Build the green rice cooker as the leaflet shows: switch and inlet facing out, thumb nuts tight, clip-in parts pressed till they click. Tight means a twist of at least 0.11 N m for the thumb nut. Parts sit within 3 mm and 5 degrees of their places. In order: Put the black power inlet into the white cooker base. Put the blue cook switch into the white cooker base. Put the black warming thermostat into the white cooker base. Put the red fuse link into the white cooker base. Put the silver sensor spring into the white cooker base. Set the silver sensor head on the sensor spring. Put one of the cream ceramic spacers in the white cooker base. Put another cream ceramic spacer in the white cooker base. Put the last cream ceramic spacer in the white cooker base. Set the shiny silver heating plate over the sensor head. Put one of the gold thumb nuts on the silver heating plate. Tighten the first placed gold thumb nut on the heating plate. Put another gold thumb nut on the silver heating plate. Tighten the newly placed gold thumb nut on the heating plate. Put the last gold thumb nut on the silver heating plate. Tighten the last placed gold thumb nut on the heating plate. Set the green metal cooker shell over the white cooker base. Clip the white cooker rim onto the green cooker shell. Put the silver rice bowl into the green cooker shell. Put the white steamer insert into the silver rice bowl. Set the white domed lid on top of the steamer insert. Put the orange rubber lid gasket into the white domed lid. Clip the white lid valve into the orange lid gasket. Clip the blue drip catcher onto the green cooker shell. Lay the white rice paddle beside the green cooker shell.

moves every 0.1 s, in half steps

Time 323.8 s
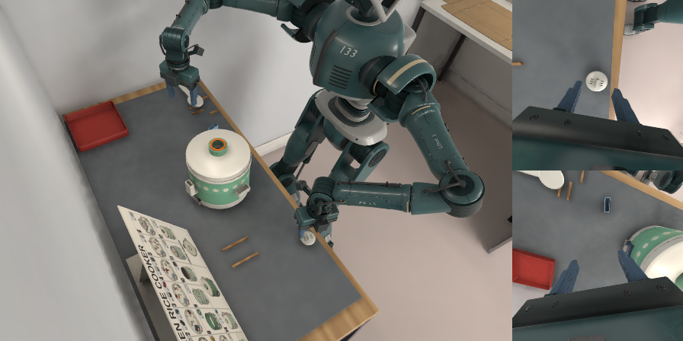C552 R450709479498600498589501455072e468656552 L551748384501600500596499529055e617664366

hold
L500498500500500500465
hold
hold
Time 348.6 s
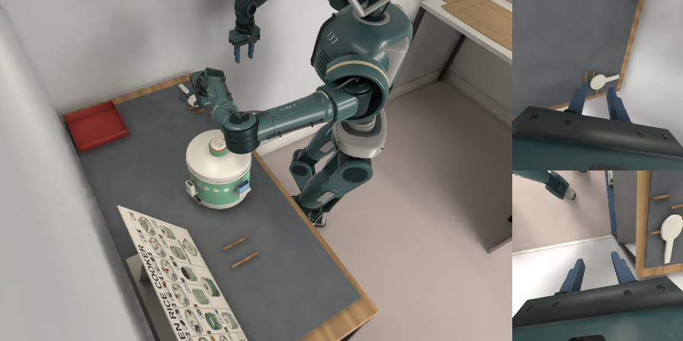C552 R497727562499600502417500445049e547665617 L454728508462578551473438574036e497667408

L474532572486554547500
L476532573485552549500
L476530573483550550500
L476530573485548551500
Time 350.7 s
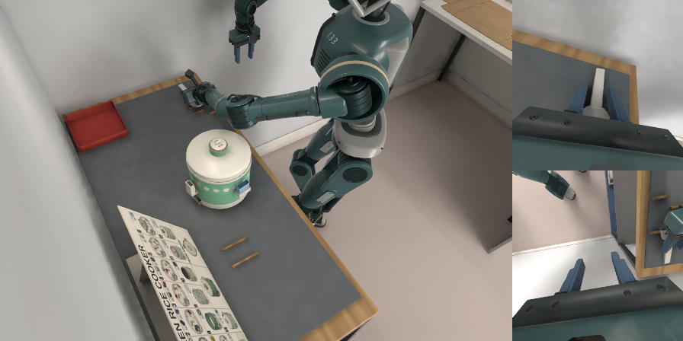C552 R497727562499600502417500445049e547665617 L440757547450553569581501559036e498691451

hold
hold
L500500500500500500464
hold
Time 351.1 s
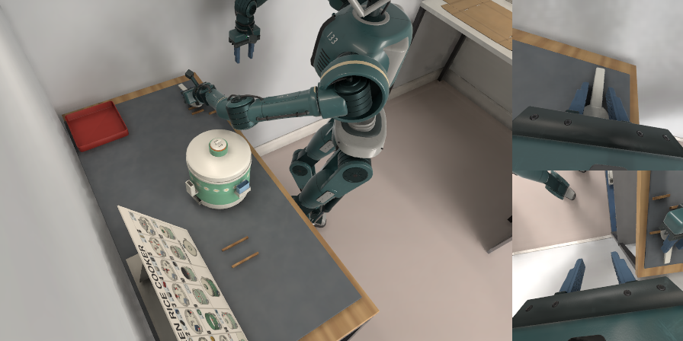C552 R497727562499600502417500445049e547665617 L441757547450553569581500559029e498691451

hold
hold
hold
hold
L498490496
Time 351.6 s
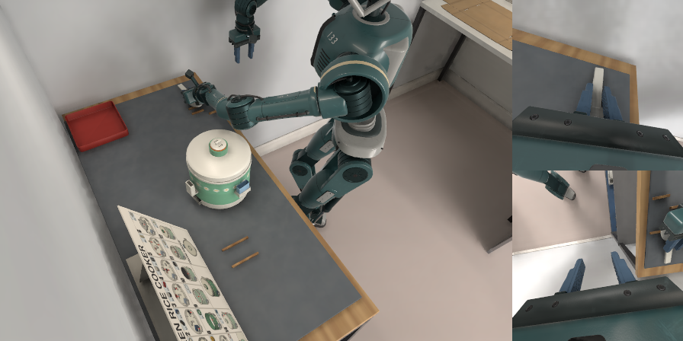C552 R497727562499600502417500445049e547665617 L441757547450553569581500559019e498691451

L497468492500498497500
L491452475502496489500
L486444448503492476500
L480446419503488465500
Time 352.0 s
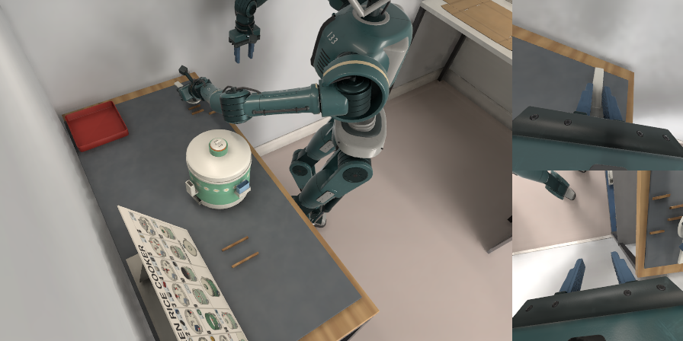C552 R496728562499600502417500445049e547665617 L438747540453557567578490562019e493680446

L481448397504486455500
L483456399504484457500
L485466420503484467500
L491476442501488476500e506426511
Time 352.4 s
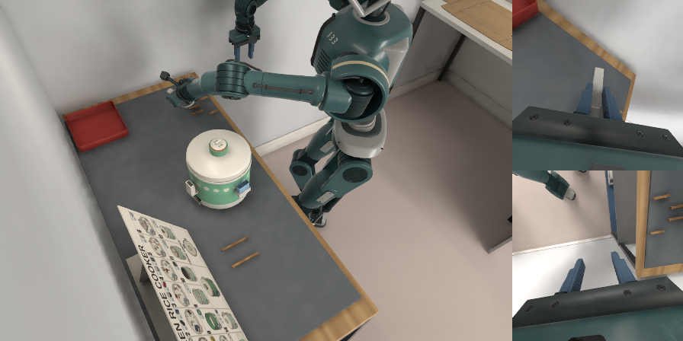C552 R497727562499600502417500445049e547665617 L435739521462566565565469569019e491655441

L493478449501490479500e506450497
L495478449499492477500e505466477
L495472438501488473500e507468460
L495466421500482467500e510466449
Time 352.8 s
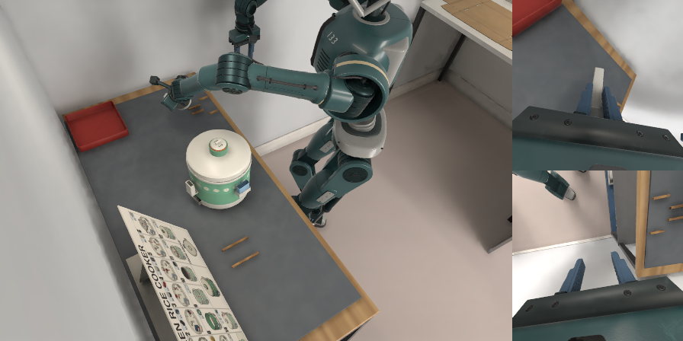C552 R496728562499600502417500445049e547665617 L434733510469572562554459574019e492646437

L497460410500480462500e512468440
L501454397497478456500e516470433
L505448384496474452500e522468430
L510446378494470451500e526470431
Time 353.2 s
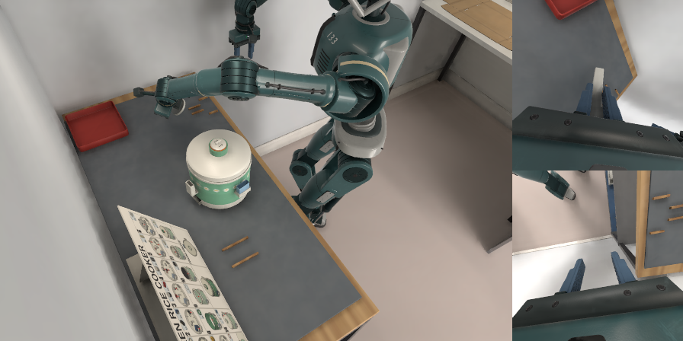C552 R496727562499600502417500445049e547665617 L434723487483581556525448582019e495639423

L516446381494470451500e526476437
L522444380493470452500e528478441
L524442380490470452500e529488440
L531442382489468454500e529500437
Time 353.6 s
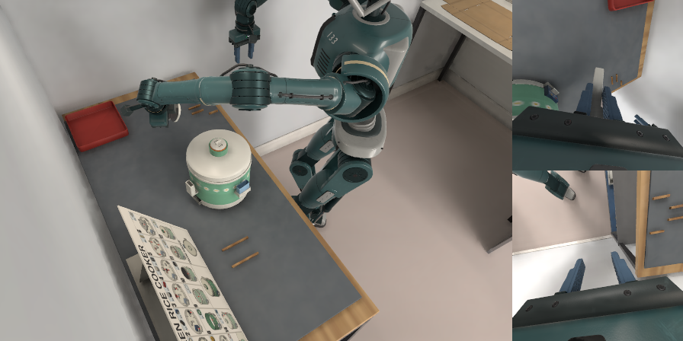C552 R497727562499600502417500445049e547665617 L438711462500587549489451587019e501635410

L539442383487468455500e530506435
L543442384484468455500e532512440
L547442385484468455500e529516445
L550444385483468457500e528520450
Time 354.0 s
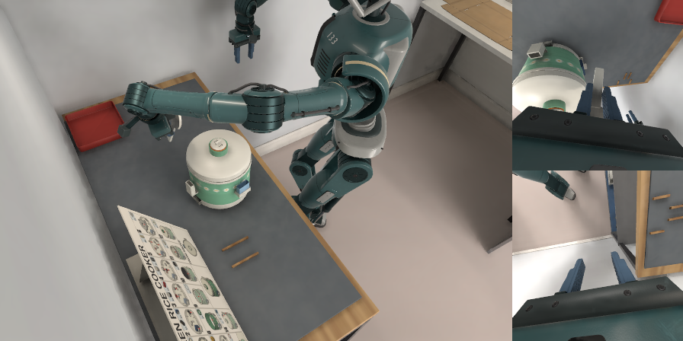C552 R497727562499600502417500445049e547665617 L447699438517590541456470584019e508637397

L553452388482468458500e525524455
L555488395479470461500e524532460
L554528408480474465500e517542464
L538562437486484476500e508538477
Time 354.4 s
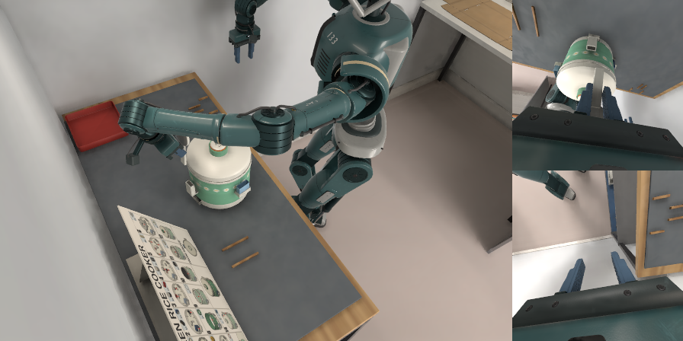C552 R497727562499600502417500445049e547665617 L457699417532589533435495575019e513643388

L519576465494492486500
L507570487497496494500
L503552497
L503526500
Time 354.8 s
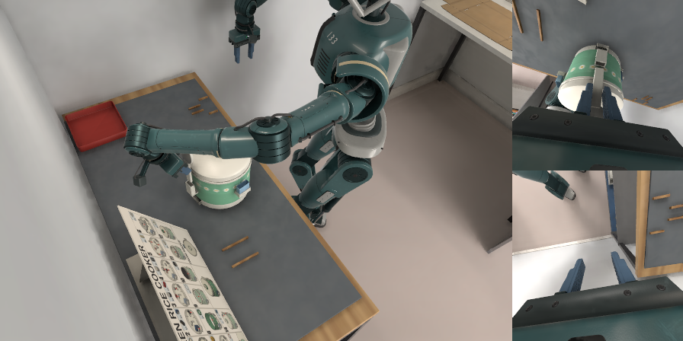C552 R496727562499600502417500445049e547665617 L459712414535588532433499574019e513649386

L500508500
hold
hold
L499506499
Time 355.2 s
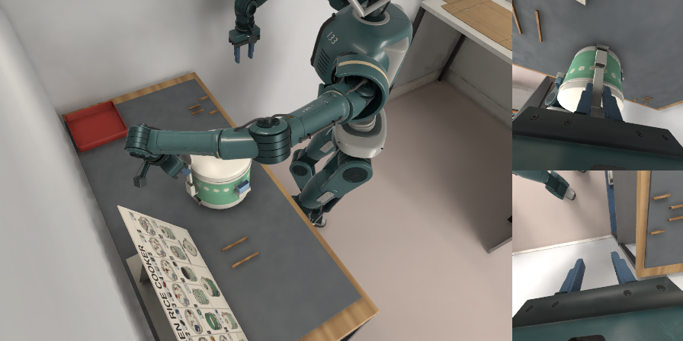C552 R496728562499600502417500445049e547665617 L459712414534588532433499574019e513649386

L499512499
L499510499503498500500
hold
L500498500500500500500
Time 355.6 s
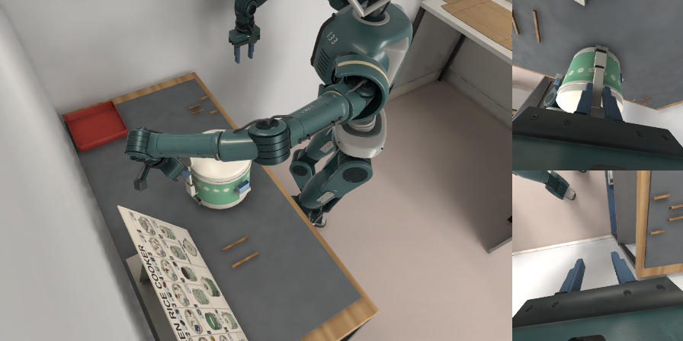C552 R497727562499600502417500445049e547665617 L459714414534588534432498573019e512650386

hold
L500500500
L501508499
L501514499
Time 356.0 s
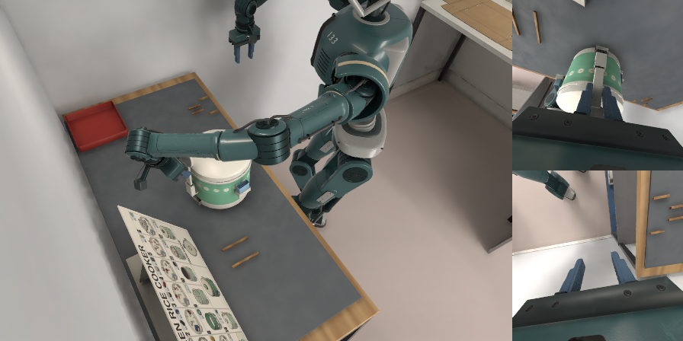C552 R497727562499600502417500445049e547665617 L459715414534588533432499574019e512650386

L500512500
hold
hold
hold
L501516501
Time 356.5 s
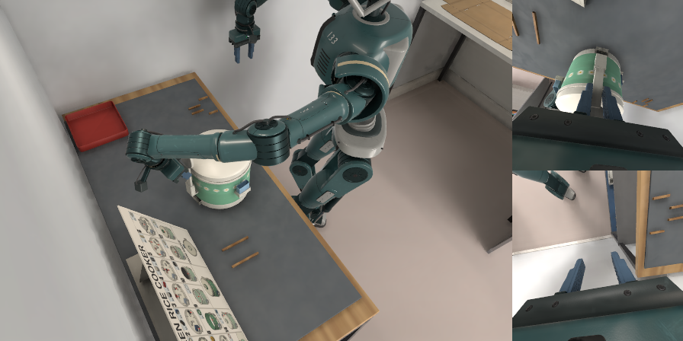C552 R497727562499600502417500445049e547665617 L459716414534588533432499574019e512651387

L501532501e496522499
L501540499
L501538499
L500530500
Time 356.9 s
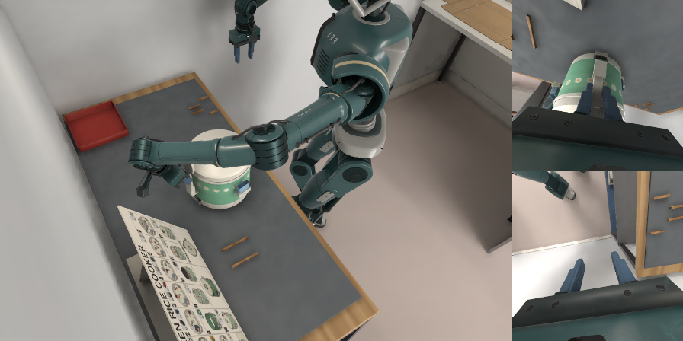C552 R496727562499600502417500445049e547665617 L459723414534588533432499574019e512655387

L500522500
hold
L500504500
hold
hold
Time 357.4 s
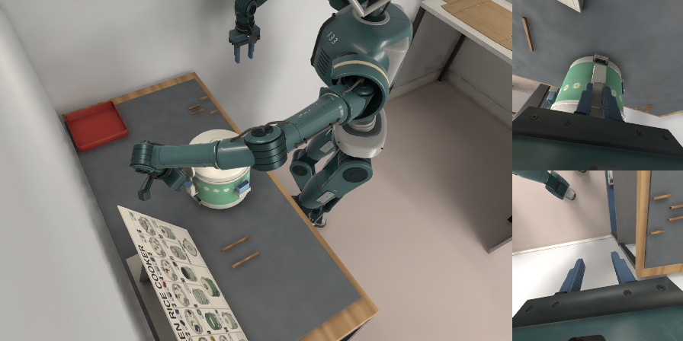C552 R497727562499600502417500445049e547665617 L459726414534588533432499574019e511656387

L497500503
L497500506
L497500506
L496500504
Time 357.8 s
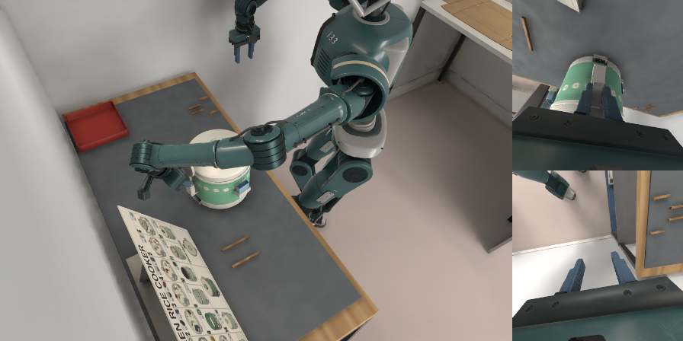C552 R497727562499600502417500445049e547665617 L458726415534588533432499574019e510656387

L497500503
L500500500
hold
hold
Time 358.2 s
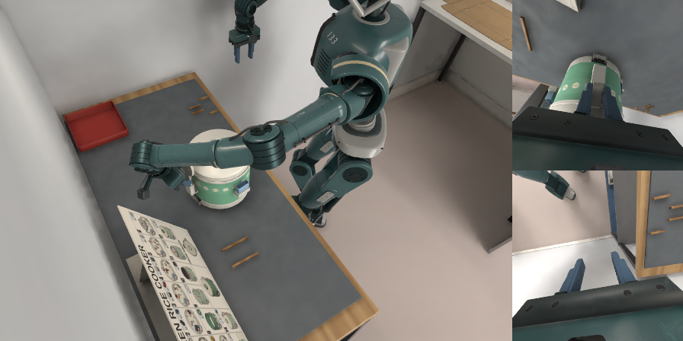C552 R497727562499600502417500445049e547665617 L458726415534588533432499574019e510656388

hold
hold
L501500499
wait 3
L500500500500500500517
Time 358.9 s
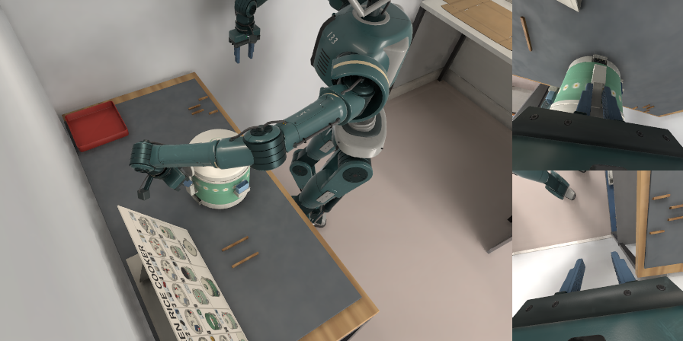C552 R497727562499600502417500445049e547665617 L458726415534588533432499574019e511656387

hold
hold
hold
L500498500
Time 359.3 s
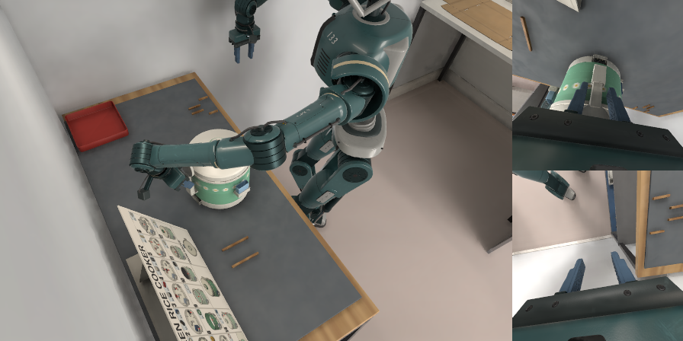C552 R497727562499600502417500445049e547665617 L458726415534588533432499574036e511656387

L497490497
L491480495
L486468492
L480462492
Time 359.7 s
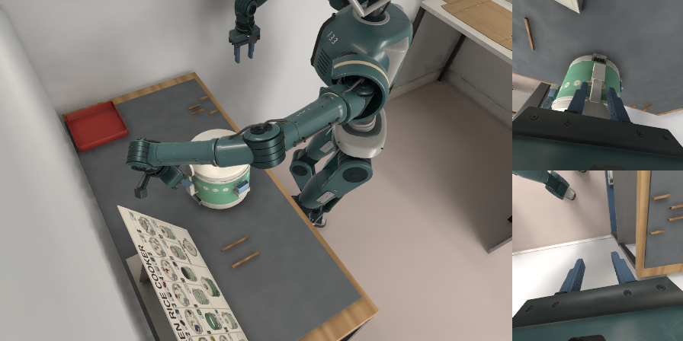C552 R497727562499600502417500445049e547665617 L457722414534588533432499574036e510655388

L472456498
L463452507
L458452518
L456454527
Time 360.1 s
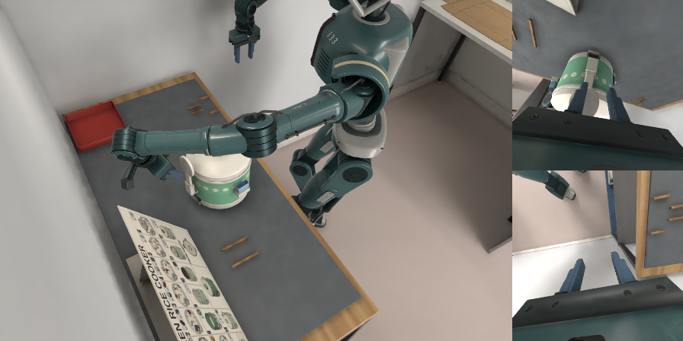C552 R497727562499600502417500445049e547665617 L450713415534588533432499573036e505653395

L456460533
L463468531
L478482521
L493494507
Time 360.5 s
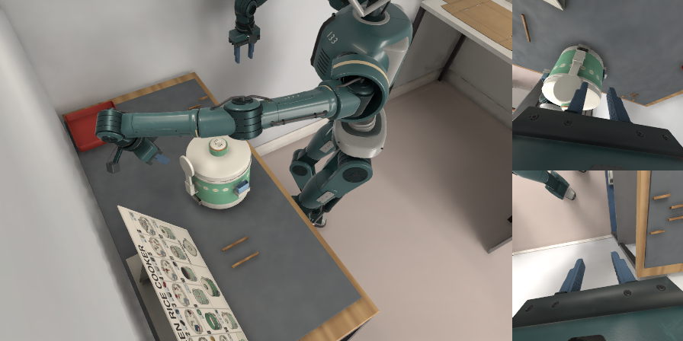C552 R496728562499600502417500445049e547665617 L442706421534588533432499574036e498653407

hold
hold
L497466506
L495432511
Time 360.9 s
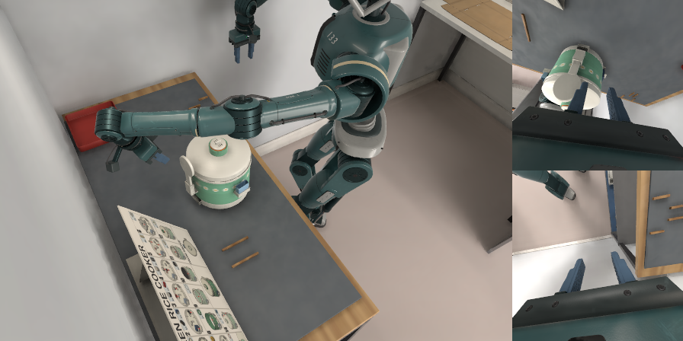C552 R496728562499600502417500445049e547665617 L442704421534588533432499574036e498652407

L493412513
L495420511
L496450510
L500482506
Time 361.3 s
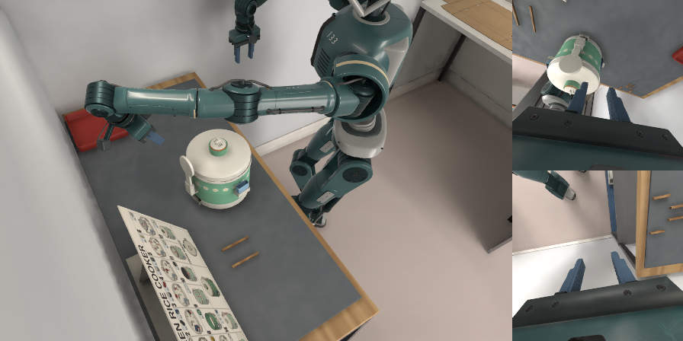C552 R497728562499600502417500445049e547665617 L441688424534588533432499574036e496647414

hold
hold
hold
hold
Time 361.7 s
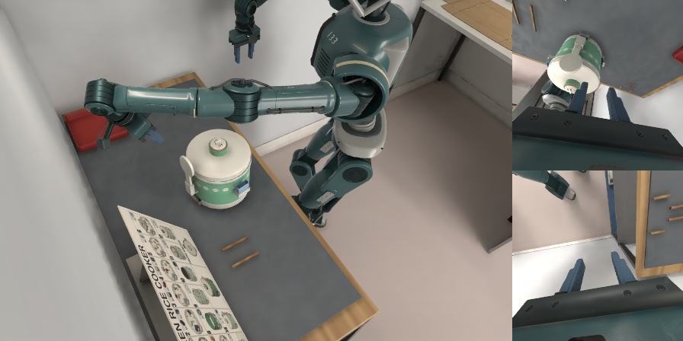C552 R497727562499600502417500445049e547665617 L441688424534588533432499574036e496647413

hold
hold
hold
hold
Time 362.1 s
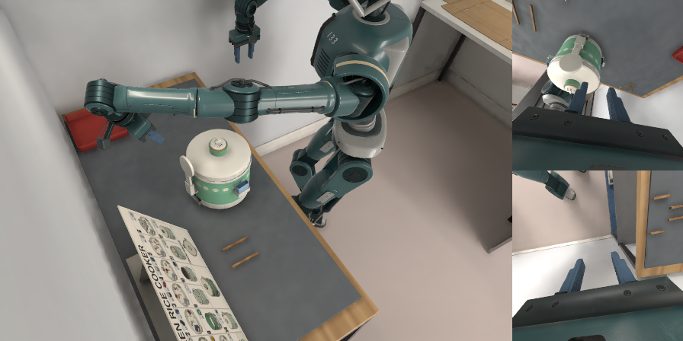C552 R497727562499600502417500445049e547665617 L441688424534588533432499574036e496647413

hold
hold
hold
hold
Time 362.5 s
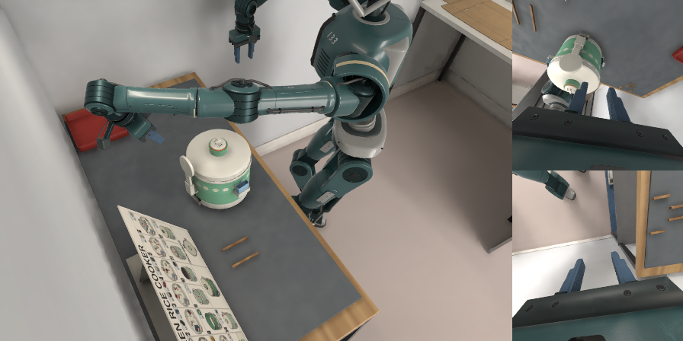C552 R497727562499600502417500445049e547665617 L441688424534588533432499574036e496647413

done
